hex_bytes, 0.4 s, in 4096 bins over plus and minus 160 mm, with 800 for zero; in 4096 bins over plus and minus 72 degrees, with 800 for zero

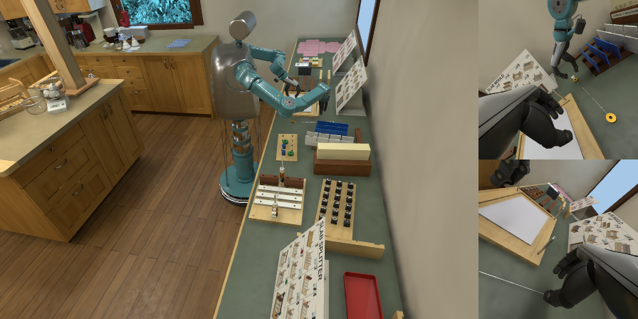R 457 940 1588, -1 100 0, 48 0 88, 35, tips 15 21 125, 21 71 125, 4 71 125. L 277 873 1705, 0 100 0, -99 0 11, 35, tips 15 -22 125, 21 -72 126, 4 -72 125. Base. Camera 1893, -6 63 77, 100 9 0

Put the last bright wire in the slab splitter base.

6A387C9587FC7FD699A23800800800800800800800800800AB07F2A2A8027F6838A3E800800800800800800800800800800800800
